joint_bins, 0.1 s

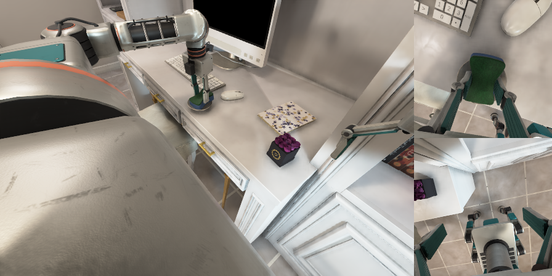R joints 122 11 -88 97 -109 115 -131, 495 3 206, 0 0 -100, 0 -100 0, 144. L joints 89 83 -74 99 119 -105 58, 524 591 52, 8 2 -100, 17 -98 0, 44. Torso joints 179. Camera 165 63 489, 40 54 -74, 80 -59 0

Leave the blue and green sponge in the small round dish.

128 128 128 128 128 128 128 255 128 128 128 128 128 129 128 75 128
